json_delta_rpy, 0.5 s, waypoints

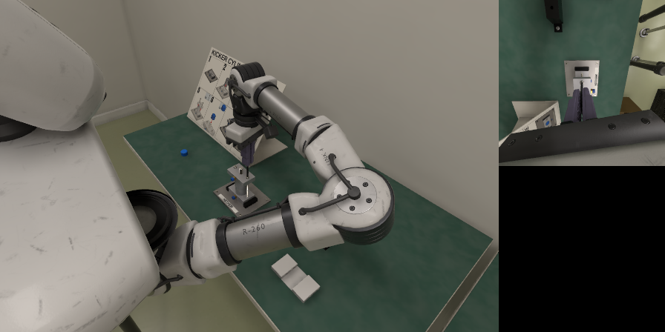R 558 165 172, 0 -1 -100, -95 -30 0, 4. Base. Camera 231 -327 669, 42 62 -66, 83 -55 1

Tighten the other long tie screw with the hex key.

{"arm": {"position": {"x": 0.0, "y": 0.0, "z": 1.0}, "rotation": {"roll": 0.0, "pitch": 0.0, "yaw": -5.3}, "grip": 0.00}, "base": {"forward": -0.2, "left": 0.2, "turn_left": 0.0}}
